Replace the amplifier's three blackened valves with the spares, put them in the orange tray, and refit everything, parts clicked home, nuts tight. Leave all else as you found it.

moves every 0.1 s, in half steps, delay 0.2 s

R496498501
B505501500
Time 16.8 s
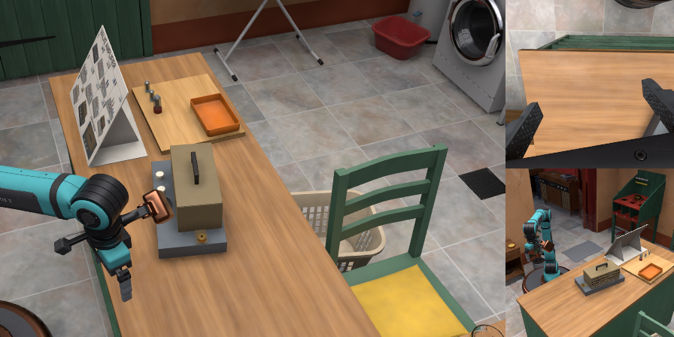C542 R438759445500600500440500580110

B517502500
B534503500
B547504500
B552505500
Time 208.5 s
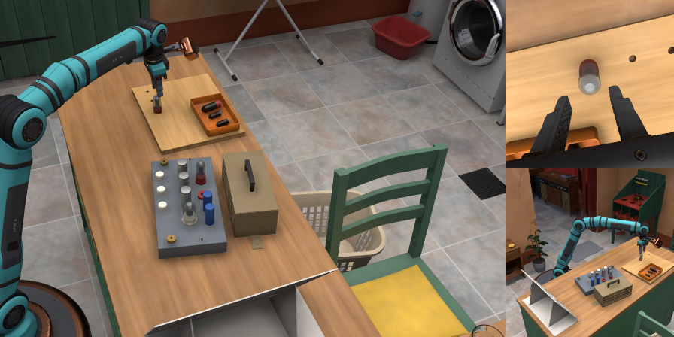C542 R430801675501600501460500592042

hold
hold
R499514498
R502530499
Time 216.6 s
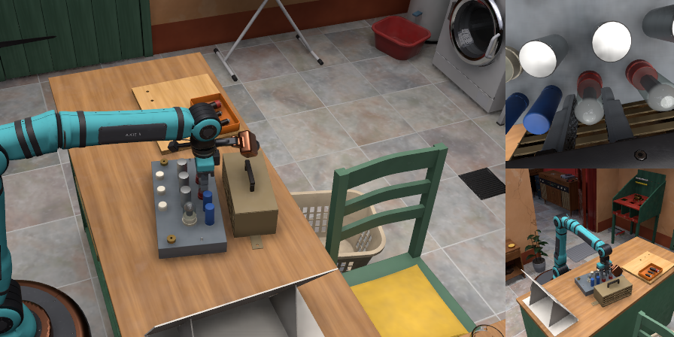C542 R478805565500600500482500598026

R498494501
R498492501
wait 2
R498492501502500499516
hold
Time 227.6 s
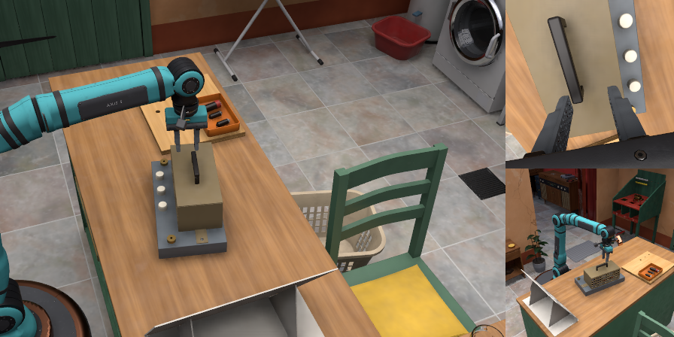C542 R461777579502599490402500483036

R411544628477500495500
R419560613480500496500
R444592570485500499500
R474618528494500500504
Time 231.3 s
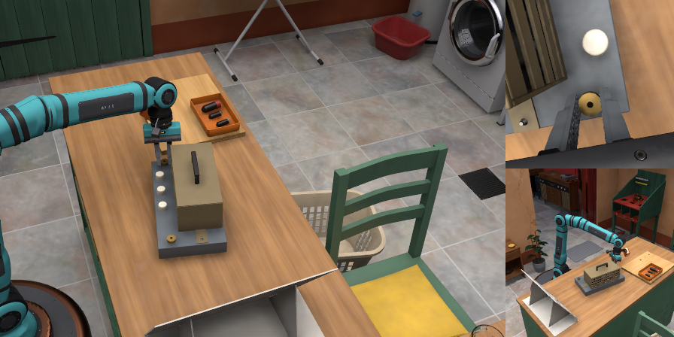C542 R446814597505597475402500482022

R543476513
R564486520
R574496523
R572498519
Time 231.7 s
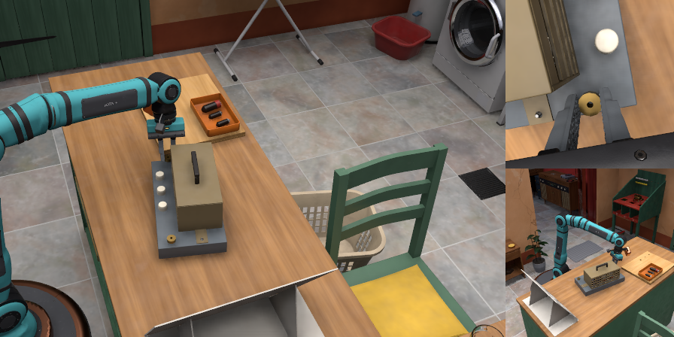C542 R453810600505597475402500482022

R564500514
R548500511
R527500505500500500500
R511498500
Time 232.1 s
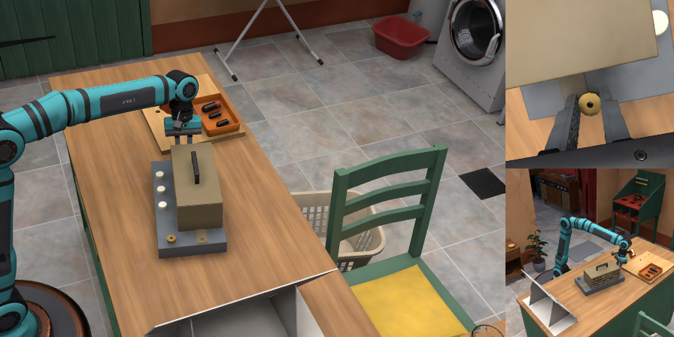C542 R464810602505597475402500482022

hold
hold
hold
R500498500
R502500499
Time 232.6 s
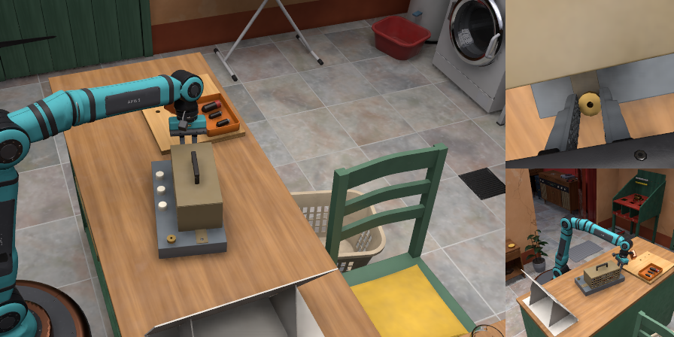C542 R465810602505597474402500482022

R502508499
R500512500
R498512501
hold
R497502499
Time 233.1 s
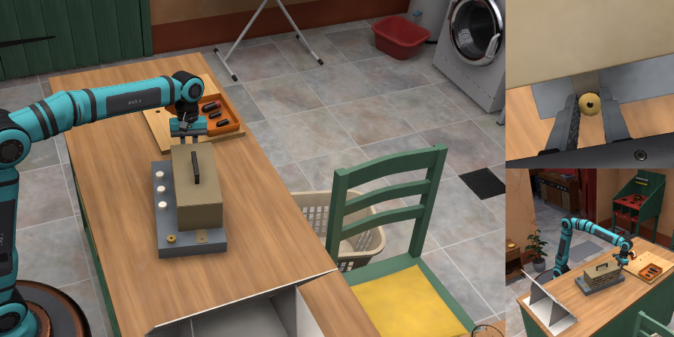C542 R465812602505597474402500482022

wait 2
R497502499501514496500
R497504499501532491500
R496504499504566482500
R496502499505598473500
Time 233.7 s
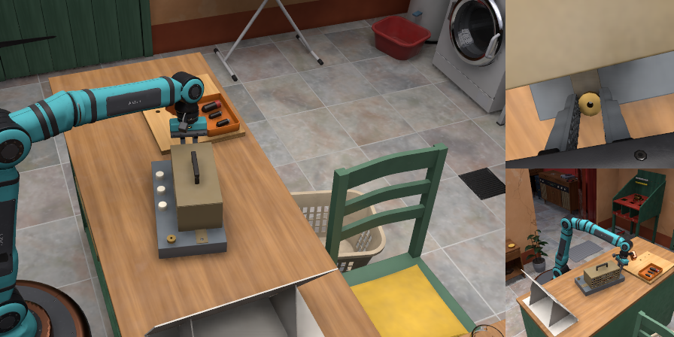C542 R465812602504597474400503493022

R496502499505622466505
R496500499506630464500
R496500499506632464500
R496500501506632462500
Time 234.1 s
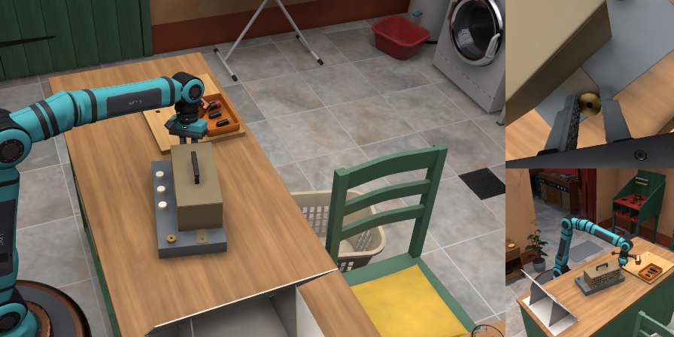C542 R465812603504597474421518558023

R496500501506634462500
R496500501504634463500
R496500501504634463500
R496500501505632465500
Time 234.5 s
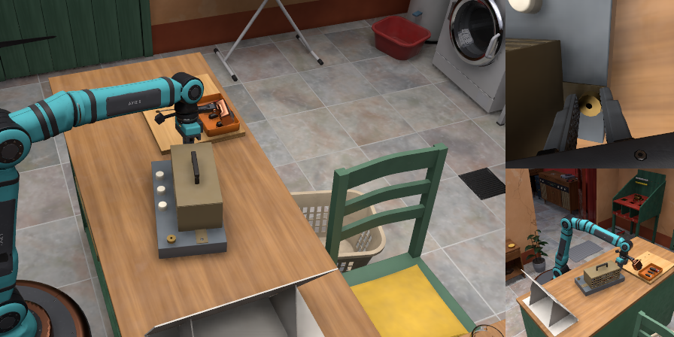C542 R464813603504597475480525595024

R496500501505626466500
R498500501504590475500
hold
hold
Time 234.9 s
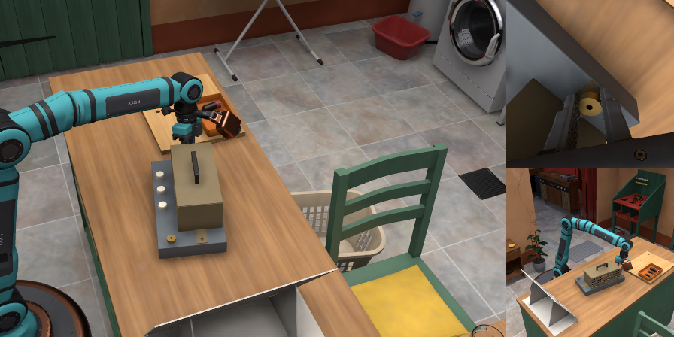C542 R464813603505597475551519584023

hold
hold
R499498496499492503515
R501496496498480507511
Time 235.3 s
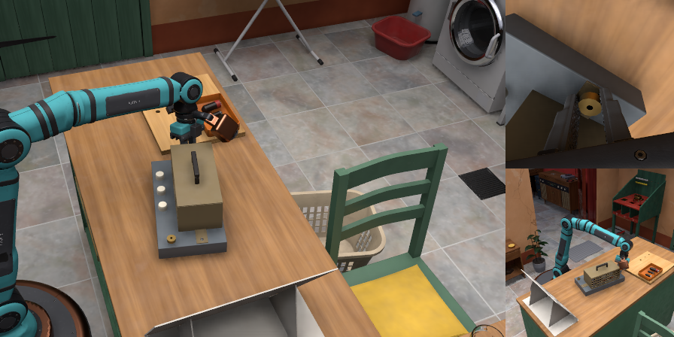C542 R464813603505597475557518580023

R503494497497444516500
R502494499496408525500
R500496500494382532500
R497498499493372534500
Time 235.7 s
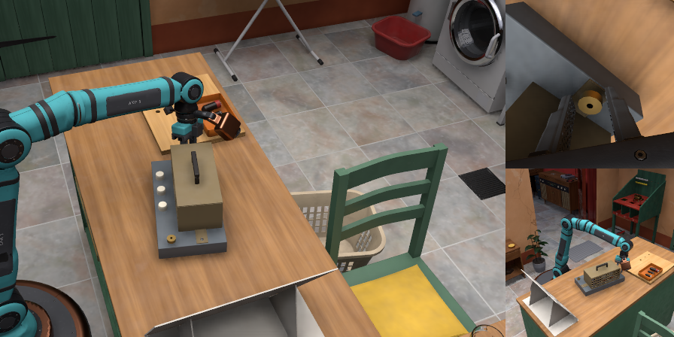C542 R465813603505597475533523592034

R497498499493368534500
R499498498495368534500
R499496498495368535500
R499496498495370535500
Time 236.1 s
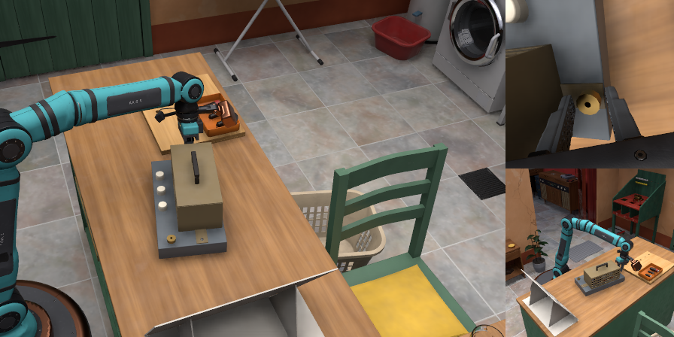C542 R465813603505596474455525586034

R499498498494370536500
R497498499493370534500
R497498499493368534500
R499498498495368535500
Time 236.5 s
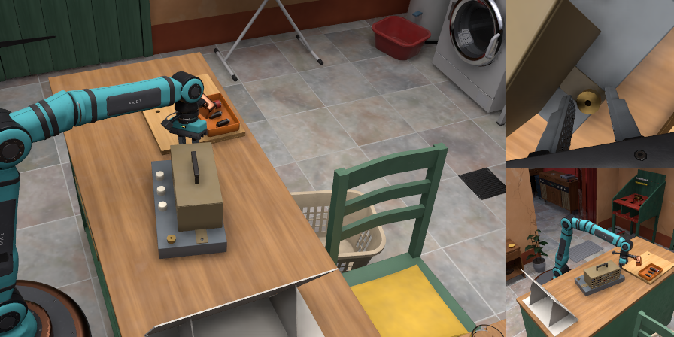C542 R465813603505596474402510518034

R499498498494368536500
R499498498494370536500
R497498499493370534500
R498496501494370536500
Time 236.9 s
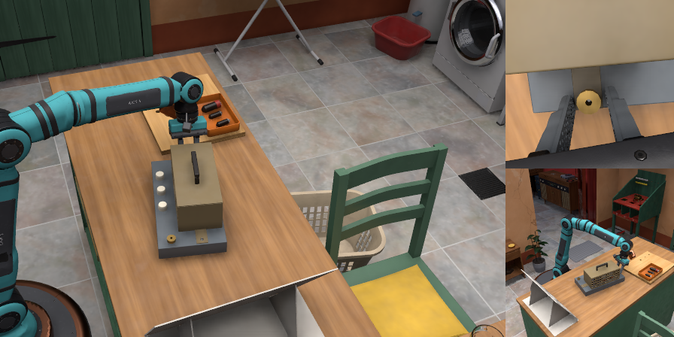C542 R465813603505597474413492452034

R498496501494370536500
R500496500493370534500
R499498498492378532500
R499498498493410523500
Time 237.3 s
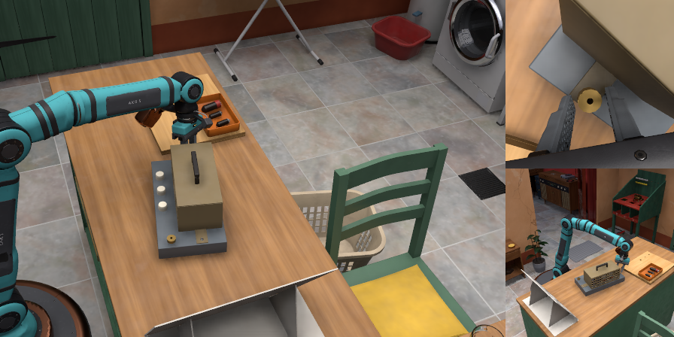C542 R465812603505597475474477406034

R499498498496450514485
R500498500499492503500
R499498498502526493500
R500498500504568482500
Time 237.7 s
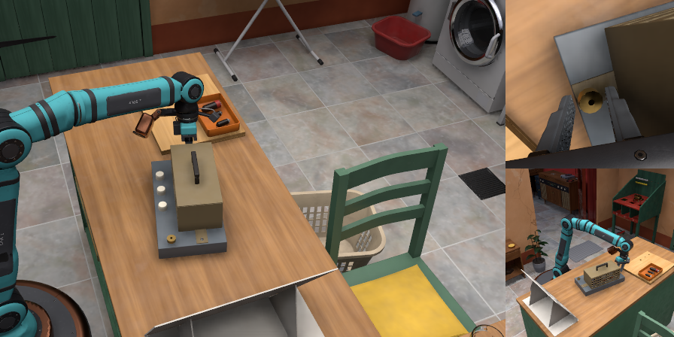C542 R465812603504597474513474404024

R499498498505602473500
R499498498505622466494
R499498498507630466500
R499498498506630464500
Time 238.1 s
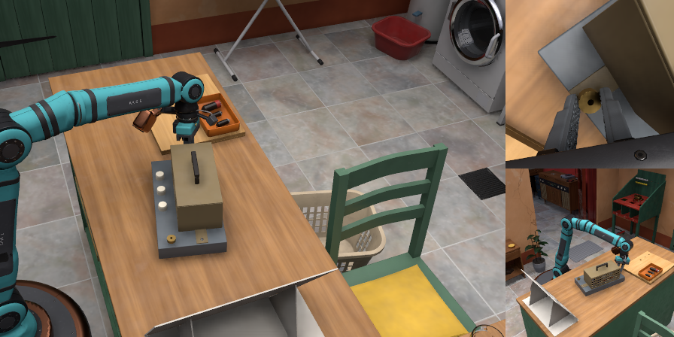C542 R465812603504596474464477410023

R499498498508630463500
R499498498506630464500
R499498498508630463500
R499498498507632466500
